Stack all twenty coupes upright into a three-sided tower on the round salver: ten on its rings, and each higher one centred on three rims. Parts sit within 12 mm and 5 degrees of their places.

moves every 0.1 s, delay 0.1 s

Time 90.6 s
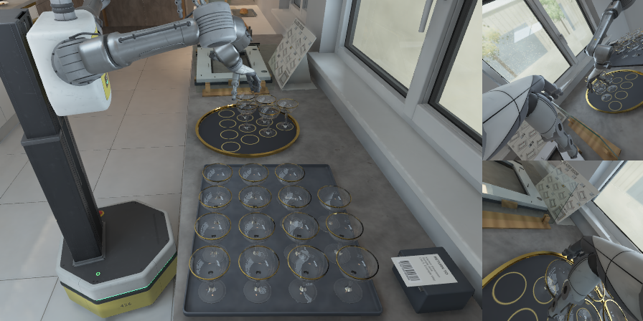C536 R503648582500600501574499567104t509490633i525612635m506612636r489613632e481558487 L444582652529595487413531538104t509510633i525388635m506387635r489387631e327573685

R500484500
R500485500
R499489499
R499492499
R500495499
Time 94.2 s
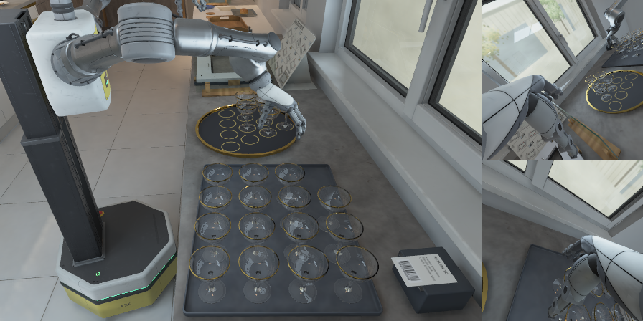C536 R530629471499600501592501461104t509490633i525612635m506612636r489613632e452546419 L444582652529595487413531538104t509510633i525388635m506387635r489387631e327573685

R509505463499511500500
R508510467500510499500
R506515472500508499500e502504500
R505519478500506500500
R503521486499504500500
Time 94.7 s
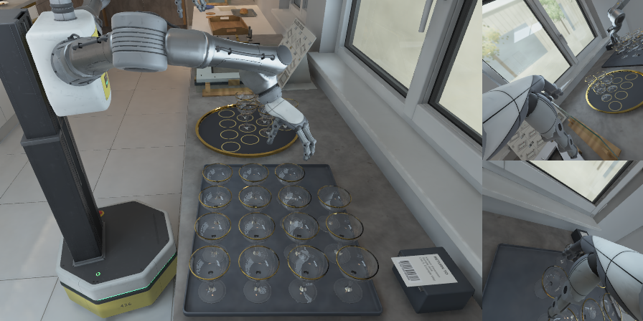C536 R535633453499600501583501445104t509490633i525612635m506612636r489613632e450549415 L444582652529595487413531538104t509510633i525388635m506387635r489387631e327573685

R501522492
R500521496500501499500
R500520499
R499518500
R499514500
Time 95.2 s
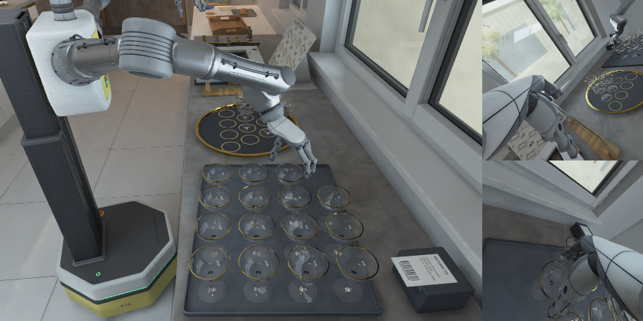C536 R536645448499600501581501441104t509490633i525612635m506612636r489613632e453553417 L444582652529595487413531538104t509510633i525388635m506387635r489387631e327573685

R499511501
R498509501
R498506500
R499503499
hold
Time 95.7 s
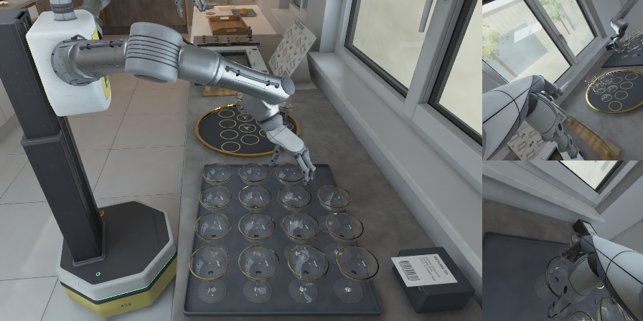C536 R536651449499600501581501441104t509490633i525612635m506612636r489613632e455555418 L444582652529595487413531538104t509510633i525388635m506387635r489387631e327573685

hold
R499499500
hold
hold
hold
R499499500
R499499501
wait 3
Rt501506501i500497501m500497500r500497500
Rt501508501i500495501m500495500r500495500
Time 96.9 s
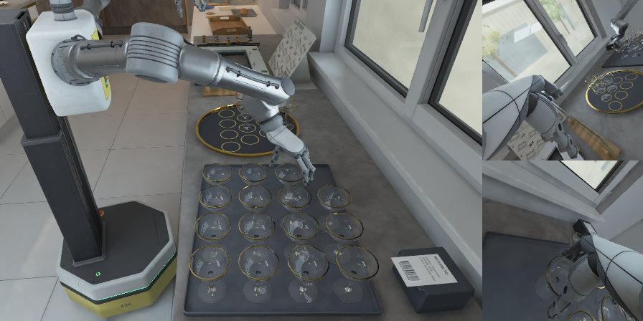C536 R536651449500600501581501441104t509490633i525612635m506612636r489613632e455555418 L444582652529595487413531538104t509510633i525388635m506387635r489387631e327573685

hold
Rt501504500i500497500m500495500r500496500
Rt501504500i500497499m500495500r500496500
Rt501504500m500495500r500496500
Rt501505500i500497500m500495500r500496500
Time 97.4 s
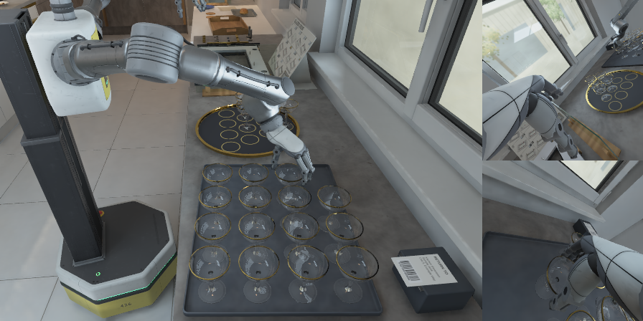C536 R536651449500600501581501441087t510501634i525604636m506604635r489605631e455555418 L444582652529595487413531538104t509510633i525388635m506387635r489387631e327573685

Rt501505500i500495500m500495500r500496500
Rt501505500i500495500m500495500r500496500
Rt500501500i500496500m500501500r500495500
Rt500499500i500495500m500501500r500495500
Ri500495500r500495500
Ri501500500r500501500
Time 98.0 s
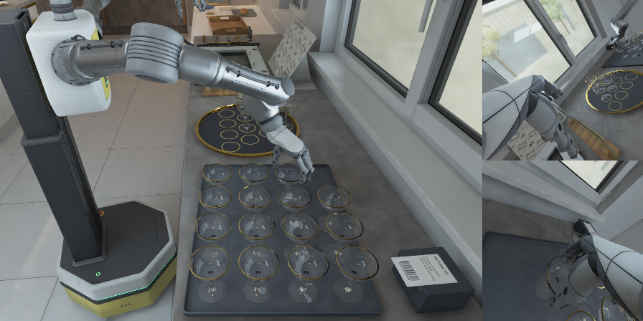C536 R536652449500600501581501441079t511503634i525596635m506601635r489597631e455555418 L444582652529595487413531538104t509510633i525388635m506387635r489387631e327573685

Rt501507500i500500501m500499500r499500500
Rt501512501i500498501m500498500
R498498499t501513500i499494500m500497500r500499500
R498496499t500511500i499493500m500496500r501498500
R499491500t500510500i499493500
R500486501t500510500r500497500
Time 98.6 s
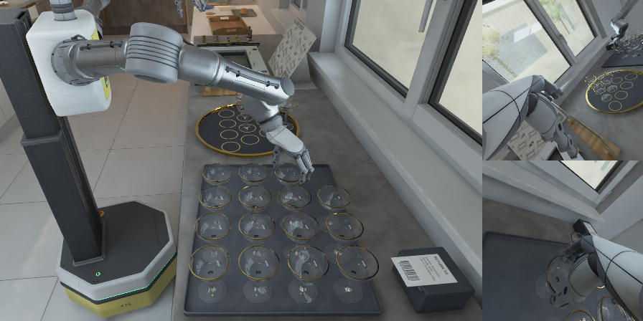C536 R536651449500600501581501441075t511507634i525596636m506600636r489599631e455555418 L444582652529595487413531538104t509510633i525388635m506387635r489387631e327573685

R499481502t500510500
R497477503500501500500t500510500
R494476509500502500500t500510500
R489478517500504500500t499511500
R484483527499506501500t499511500e507489513
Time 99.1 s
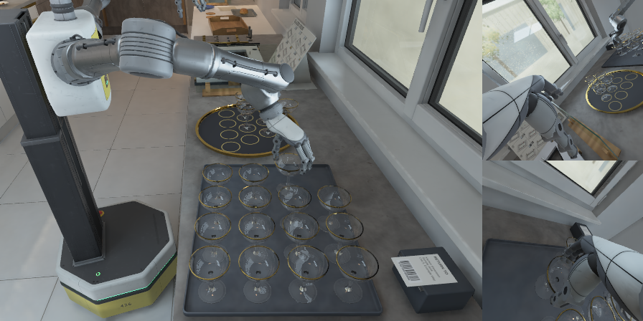C536 R535642451500600501580501440075t511507634i525596636m506600636r488598631e453552417 L444582652529595487413531538104t509510633i525388635m506387635r489387631e327573685

R481487535499508501500t499511500
R478491541500509500500t499511500
R476495545500509500500t499510500
R475498546500509501500t499510500
R474500547500510501500t499511500e523494536
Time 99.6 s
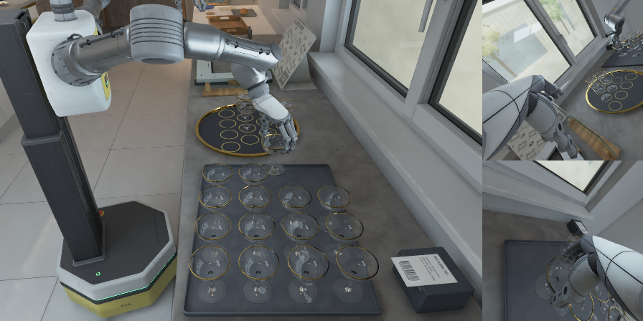C536 R525636469500600500571500430075t511507634i525596636m506600636r488598631e458547425 L444582652529595487413531538104t509510633i525388635m506387635r489387631e328573685

R473501547500510501500t499511500
R473500546499510501500t499511500
R474500546500509501500t498510500
R475500545500510501500t498510500i500494500
R475499545500510501500t498511500e518500545
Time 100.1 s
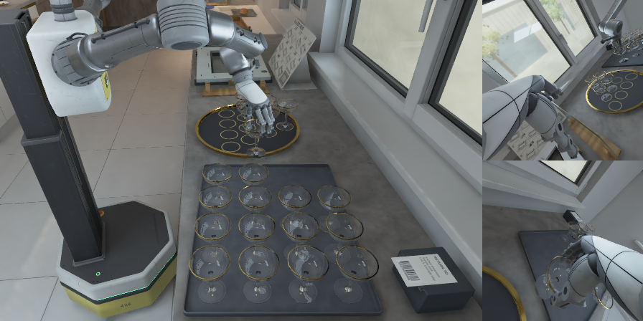C536 R512636493500600500558500418075t511507634i525596636m506600636r488598631e468545443 L444582652529595488413531538104t509510633i525388635m506387635r489387631e328573685

R475499545500510501500t498511500
R474499546500509500500t498511500
R474500547500509500500t498511500r501497500
R474499546500510501500t498511500
R475499545500510501500t498511500e507505548
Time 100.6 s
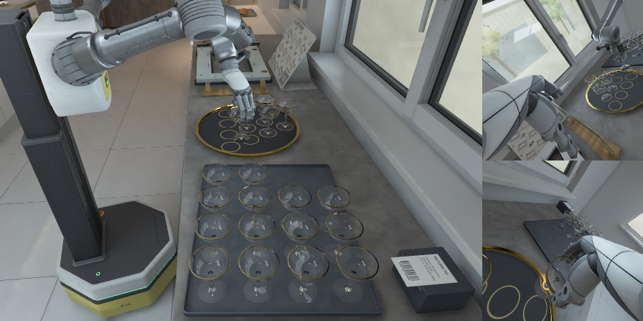C536 R500636517500600500543500409075t511506634i525596636m506600636r489598631e476546466 L444582652529595487413531538104t509510633i525388635m506387635r489387631e328573685

R476499544500510500500t498511500
R478499543501509500500t498511500
R478499541501508501500t498511500
R478500538501508501500t498511500e498506541
R480501535500508500500t498511500e493498542
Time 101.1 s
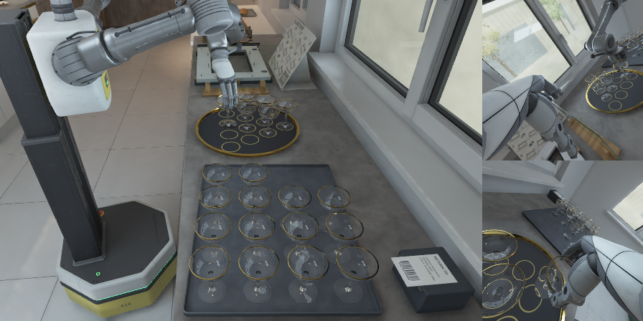C536 R488636540500600499526500403075t511506634i525596636m506600636r489598631e478549490 L444582652529595487413531538104t509510633i525388635m506387635r489387631e328573685

R483501532501507500500t498511500
R485501530501506500500t498511500e494504533
R487501528501506500500t498511500
R490504526500506500500t498511500
R495508523500505500500t498511500
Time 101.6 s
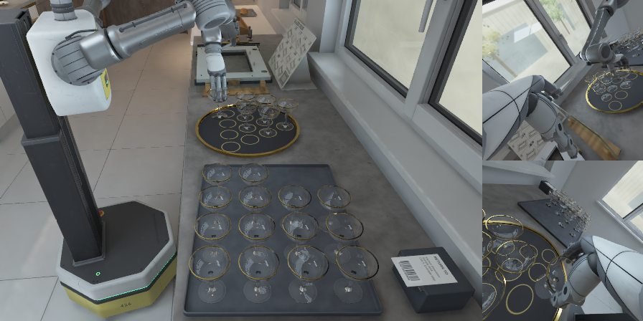C536 R479637558500600499513500401075t511506634i525596636m506600636r489598631e475550508 L444582652529595487413531538104t509510633i525388635m506387635r489387631e327573685

R501510519501504500500t498511500
R506511513501503500500t497511500
R509511507501502500500t497511500
R510510503501502500500t497511500
R509508501t497511500
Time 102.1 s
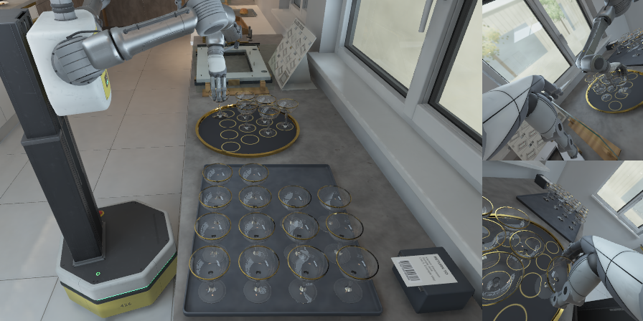C536 R481642567499600499506499400075t511506634i525596636m506600636r489598631e474557517 L444582652529595487413531538104t509510633i525388635m506387635r489387631e327573685

R508507499500501499500t497511500
R506505499500501499500t497511500
R504503499t497511500
R502501499t497511499
Rt497511499
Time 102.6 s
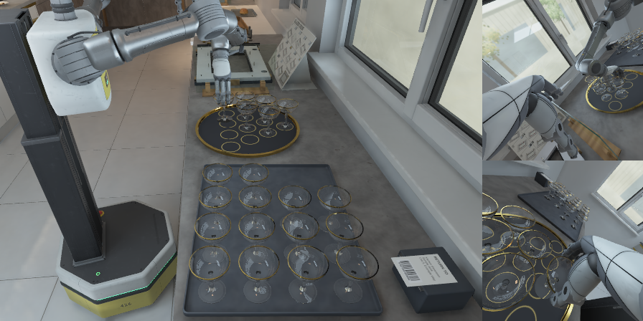C536 R485646568499600499504499400075t511506634i525596636m506600636r489598631e474561519 L444582652529595487413531538104t509510633i525388635m506387635r489387631e327573685

Rt497511500
Rt497511500r500497500
Rt497511500
Rt497511500
R500499498t497511500
R500499497t497511500
Rt497511500
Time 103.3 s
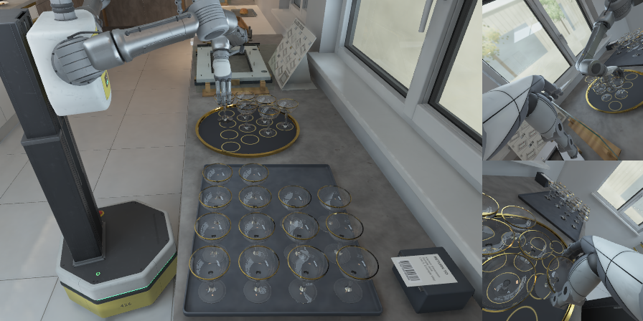C536 R485646568500600499504500400075t511506634i525596636m506600636r489598631e474561519 L444582652529595487413531538104t509510633i525388635m506387635r489387631e327573685

Rt497511500
R499498499500501500500t497511500
Rt497511500
R499499499t497511500
R500501498t497511499
R501502498501500500500t497511499
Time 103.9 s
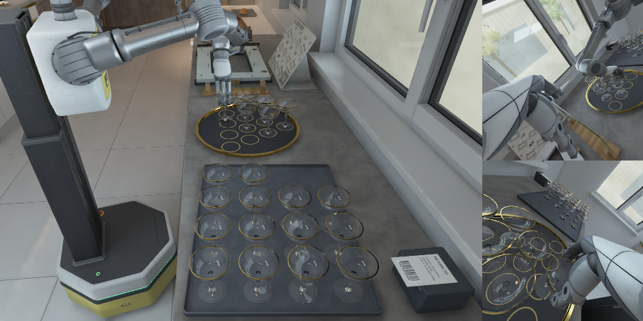C536 R485646568499600499503499400075t511506634i525596636m506600636r489598631e474561518 L444582652529595487413531538104t509510633i525388635m506387635r489387631e327573685

R502503499t497511500
R502504499t497510500
R502505499t497511500m501497500
R501504499t497511500
R500503499t497511500
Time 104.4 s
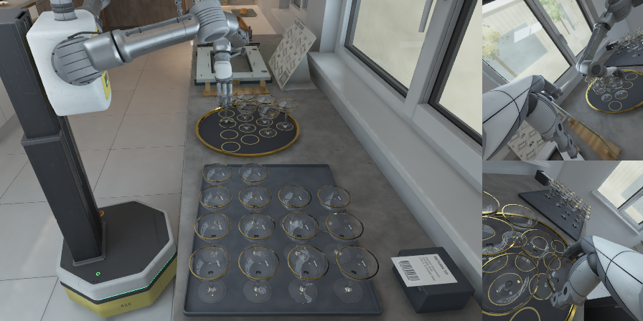C536 R486649568499600500503500400075t511506634i525596636m506600636r489598631e475562518 L444582652529595487413531538104t509510633i525388635m506387635r489387631e327573685

R500502499t497511500
R500501499t497511500
R500501499t497511500
Rt497511500
R499500498t497511500
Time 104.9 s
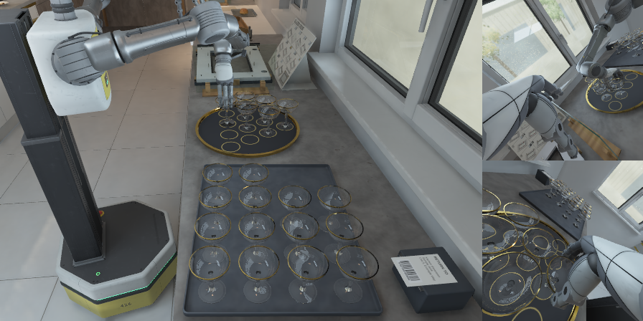C536 R487650568499600500503500400075t511506634i526596636m507600636r489598631e475564519 L444582652529595487413531538104t509510633i525388635m506387635r489387631e327573685

R499500498t497511500m500497500
Rt497511500
R499500499t497511499
R499501499t497511499
R499502499t497511500
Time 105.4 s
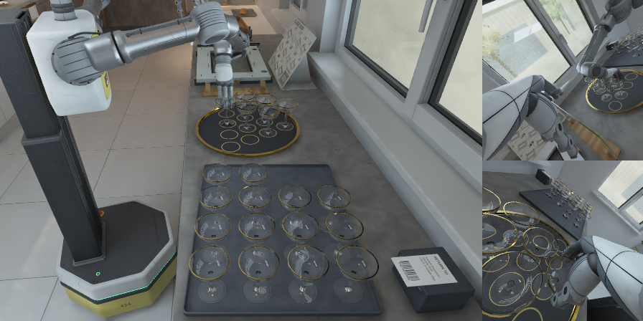C536 R487651568499600500503500400075t511506634i526596636m507600636r489598631e475564519 L444582652529595487413531538104t509510633i525388635m506387635r489387631e327573685

Rt496510500
R499498498t496510500
Rt496511500
Rt496511500
R499499499t496511500
Rt496511500
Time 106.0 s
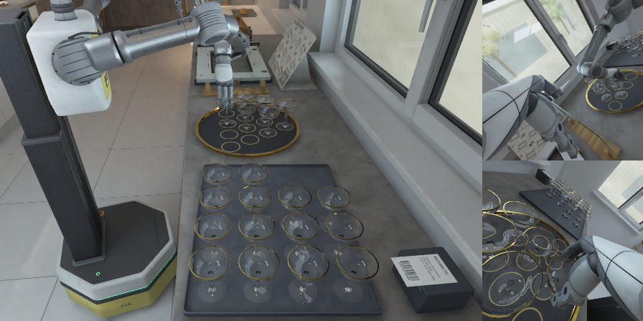C536 R487651568499600500503500400075t511506634i526595635m507599636r489597631e475564519 L444582652529595487413531538104t509510633i525388635m506387635r489387631e327573685

Rt496511500
Rt498505500i500497500m500499500r500499500
Rt500500499i500499500m500499500r500499500
Rt500499500i500501500m500501500r500501500
hold
Rt500500501i500502500m500502500r500502500
Rt500499500i500502500m500502500r500502500
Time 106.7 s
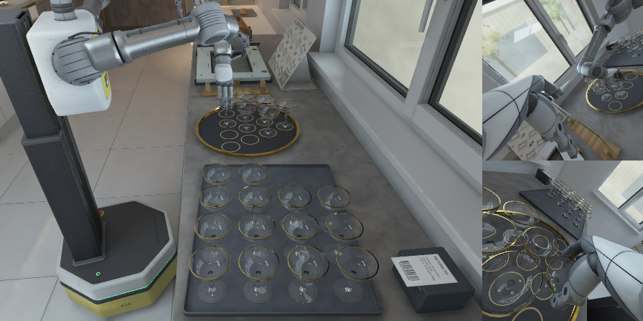C536 R487651568499600500503500400079t511504634i526597635m507601636r489599631e475564519 L444582652529595487413531538104t509510633i525388635m506387635r489387631e327573685

Rt499495500i500505500m500505500r500505500
Rt499492500i499509500m500508500r500508500
Rt498490500i499511500m500510500r500509500
Rt499491499i499509500r500508500
Ri500505499r500506500
hold
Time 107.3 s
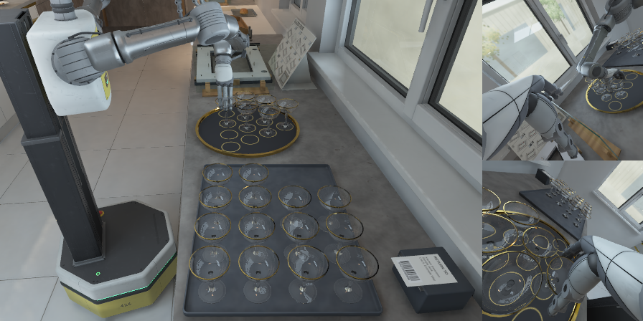C536 R487651568499600500503500400104t509491633i525612635m507613636r489611631e475564519 L444582652529595487413531538104t509510633i525388635m506387635r489387631e327573685

hold
R500498499
R500496500
R499494499
R498491499
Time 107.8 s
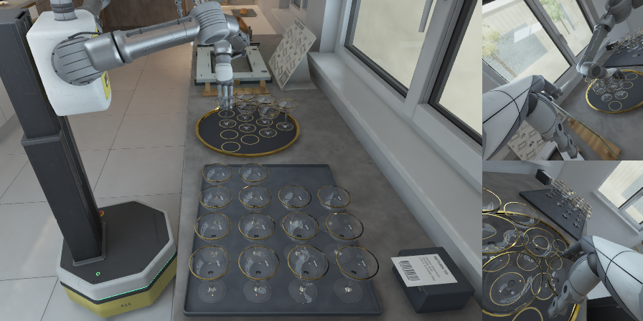C536 R487650568499600500503500400104t509490633i525609636m507613636r489613631e475564519 L444582652529595487413531538104t509510633i525388635m506387635r489387631e327573685

R499488499
R500485499500500499500
R500485498
R499485498
R500487497
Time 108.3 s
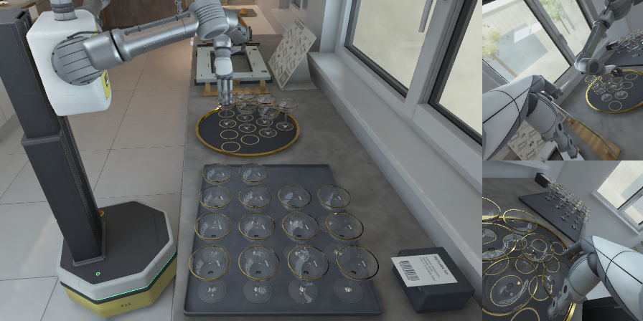C536 R487644568500600500503500400104t509490633i525609636m507613636r489613631e474560518 L444582652529595487413531538104t509510633i525388635m506387635r489387631e327573685

R500489498
R500492498
R499495499
hold
hold
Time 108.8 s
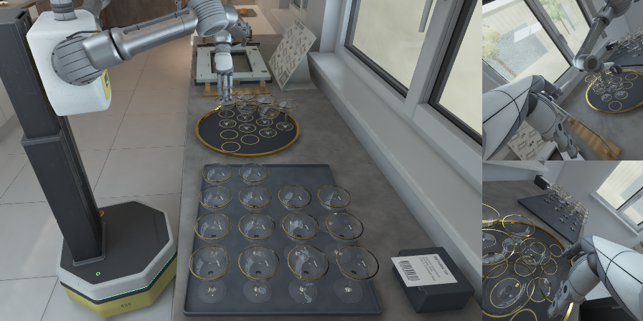C536 R487640568500600500503500400104t509490633i525609636m507613636r489613631e474557517 L444582652529595487413531538104t509510633i525388635m506387635r489387631e327573685

hold
R500498495
R500497491500499500500
R501495486500497500500
R502493480500495500500
R504491473500494500500
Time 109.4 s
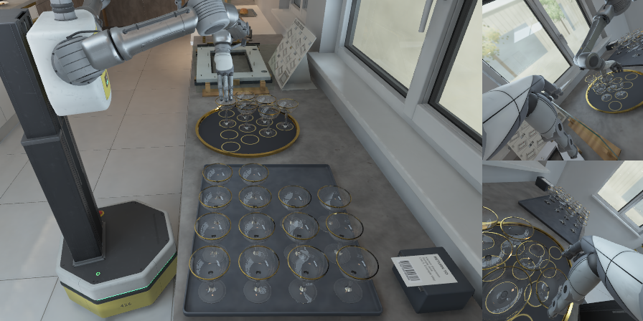C536 R487639564500600500506500400104t509490633i525609636m507613636r489613631e475556514 L444582652529595487413531538104t509510633i525388635m506387635r489387631e327573685

R506489466500493500500
R508487459500492500500
R509487454500491500500
R510489451499490500500
R510492450499489500500e499485456
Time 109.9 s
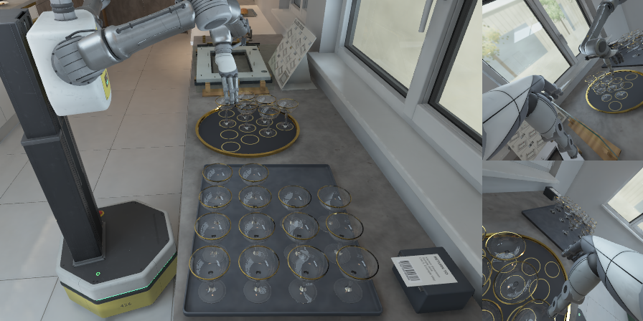C536 R492633544501600501521501402104t509490633i525609636m507613636r489613631e477547496 L444582652529595487413531538104t509510633i525388635m506387635r489387631e327573685

R509494450499489501500
R508494448499489501500
R508495447500489500500
R508496447500489500500
R508497448499489500500e486493452
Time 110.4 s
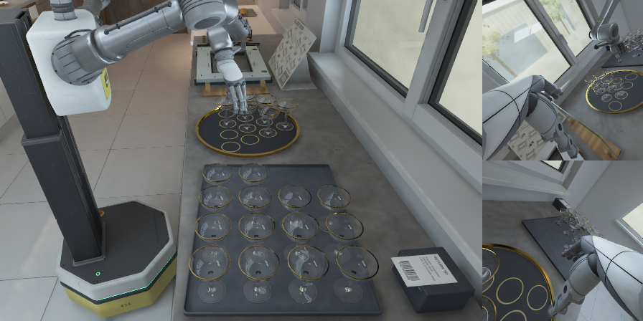C536 R496631518500600501541501409104t509490633i525609636m507613636r489613631e475541469 L444582652529595487413531538104t509510633i525388635m506387635r489387631e327573685

R508498448499489500500
R508498449499489500500
R508497449500490500500
R509496449500490499500
R509495448500489499500e471501451
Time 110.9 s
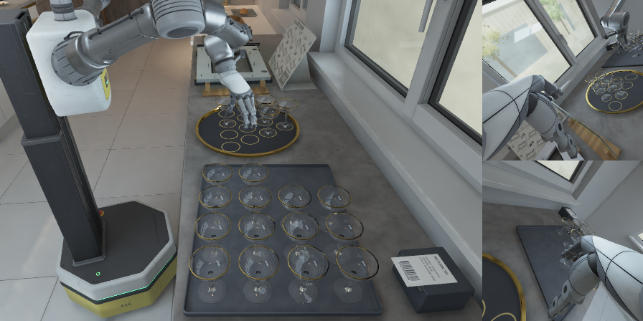C536 R501630492499600501558501419104t509490633i525609636m507613636r489613631e465539442 L444582652529595487413531538104t509510633i525388635m506387635r489387631e327573685

R509496450499489500500
R509497452499490500500
R508499454500491500500
R506501456500491499500
R505505460500491499500
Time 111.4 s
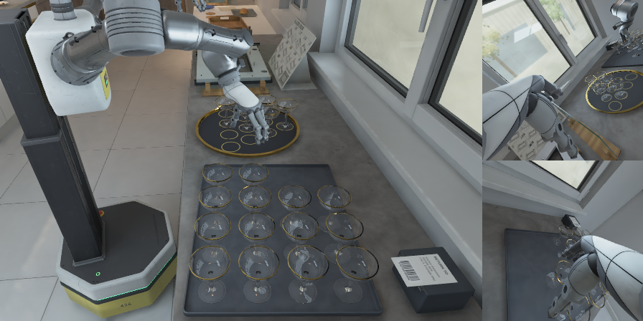C536 R506628467499600500572501431104t509490633i525609636m507613636r489613631e448542417 L444582652529595487413531538104t509510633i525388635m506387635r489387631e327573685

R504509464500492499500
R505515469500494500500
R505519475500495500500
R503522483
R501523491500498499500
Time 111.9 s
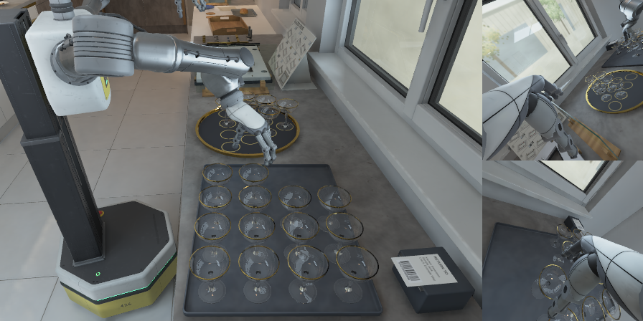C536 R509636450499600500580501441104t509490633i525609636m507613636r489613631e437548405 L444582652529595487413531538104t509510633i525388635m506387635r489387631e327573685

R500522496
R499520498e510500507
R499517500
R500513500
R500511499
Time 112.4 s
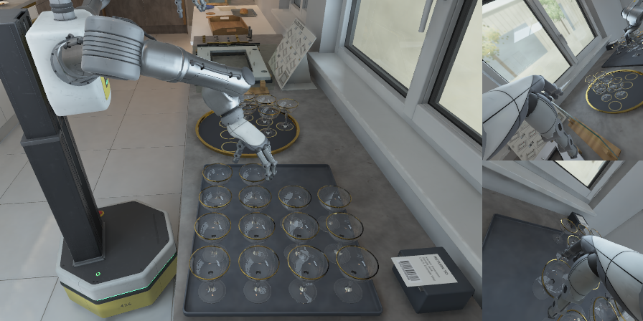C536 R509647449500600500581500442104t509490633i525609636m507613636r489613631e440549407 L444582652529595487413531538104t509510633i525388635m506387635r489387631e328573685

R500510499
R499507500
R499504500
hold
hold
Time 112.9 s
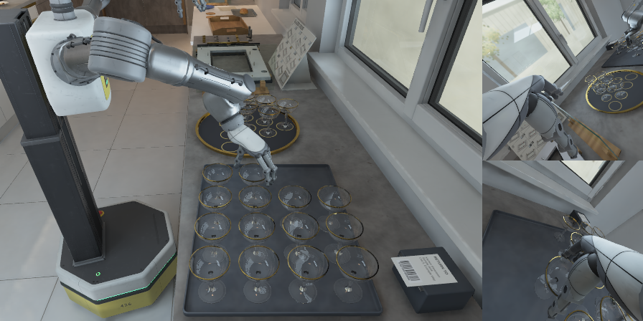C536 R509651449500600500581500441104t509490633i525609636m507613636r489613631e442550408 L444582652529595487413531538104t509510633i525388635m506387635r489387631e328573685

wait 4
R499500501
hold
R499499500
hold
Rt501504501i500502500m500498500r500498500
Rt501508501i500499500m500495500r500495500
Ri500498500r500495500
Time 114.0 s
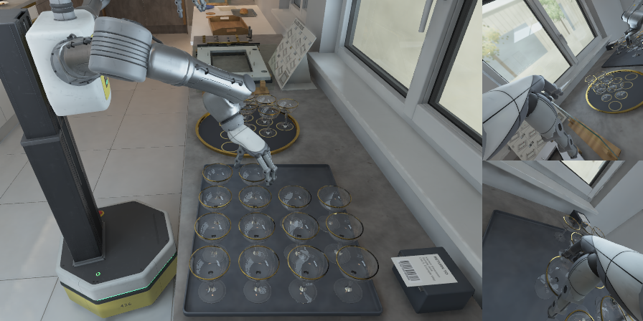C536 R509651449500600500581500441104t509491633i525610636m507612636r489613631e442550408 L444582652529595487413531538104t509510633i525388635m506387635r489387631e328573685

Rt501504500i500496500m500496500r500495500
Rt501503500i500496500m500496500r500495500
Rt501504500i500497500m500496500r500495500
Rt501504500i500497500m500496500r500495500
Rt501504500i500497500m500496500r500495500
Rt501504500i500497500m500495500r500495500
Rt501504500i500497500m500495500r500495500
Rt500499500i500497500m500501500r500499500
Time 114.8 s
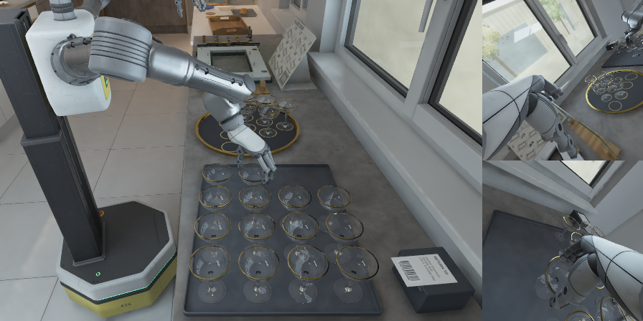C536 R509651449500600500581500441080t511504634i525601636m507601636r489599631e442550408 L444582652529595487413531538104t509510633i525388635m506387635r489387631e328573685

Ri500497500m500501500
Ri500497500r500501500
Ri500497500
Rt500502500i500501500
Rt500506501i500499500m500499500r500499500
Rt500511500i500496500m500497499
Rt500511500i500494500m500497500r500498500
Rt500510500m500497500
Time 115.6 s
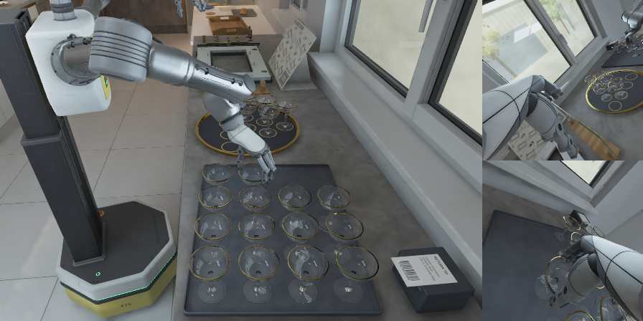C536 R509651449500600500581500441078t511505634i525598636m507601635r489599631e442550408 L444582652529595487413531538104t509510633i525388635m506387635r489387631e327573685

Rt500511500i499493500m500495500r500497500
R499496500t500511500
R499493500t500511500
R499489500t500511500
R499485500t500512500
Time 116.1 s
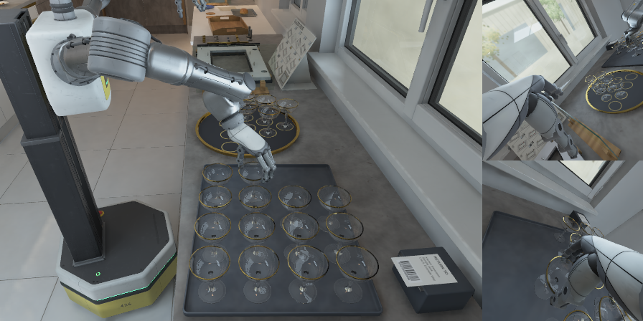C536 R509650449500600500581500441076t511506634i525596635m507600635r489598631e442550408 L444582652529595487413531538104t509510633i525388635m506387635r489387631e328573685

R499478500t500512500
R500473500t500512500
R499468499t500511500
R498464499t499511500
R498459502500499500500t499511500
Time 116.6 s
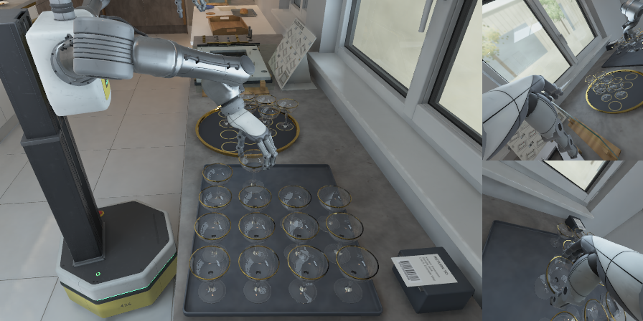C536 R509637449500600500581500441076t511505634i525596635m507600635r489598631e436549405 L444582652529595487413531538104t509510633i525388635m506387635r489387631e327573685

R498455507500497500500t499512500
R497455518500495500500t499512500
R496460530500492500500t499512500e505487509
R493471541500490500500t499512500
R489482548500488500500t499511500
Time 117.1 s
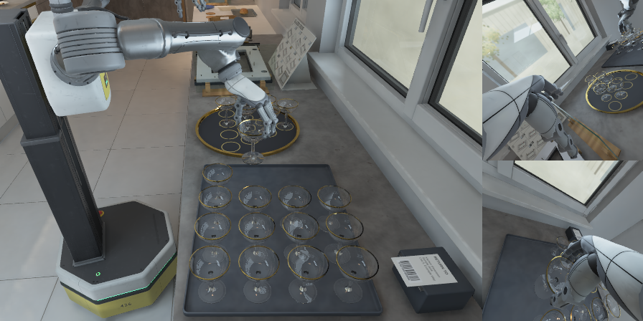C536 R508616458500600500586500449076t511506634i525596635m507600635r489598631e432546403 L444582652529595488413531538104t509510633i525388635m506387635r489387631e327573685

R488492551500487501500t499511500
R488497551500487501500t499512500
R488500551500487500500t499512500e523485526
R488499551501486500500t499511500
R489498551501486500500t499511500
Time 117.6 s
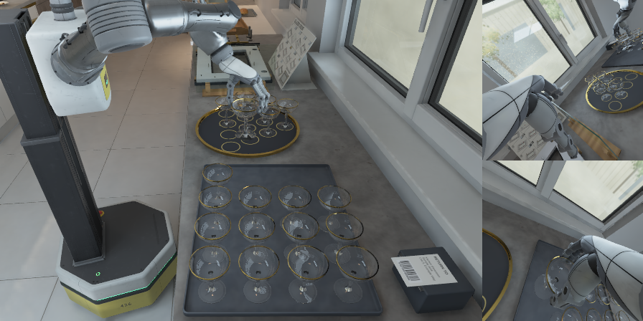C536 R503613484500600499595500470076t511506634i525596635m507600635r489598631e442538414 L444582652529595488413531538104t509510633i525388635m506387635r489387631e328573685

R489497551501487500500t498511500
R487499550500487500500t498512500e523487534
R485500550500487500500t498512500
R485501550501487500500t498511500
R487500551501486500500t498511500
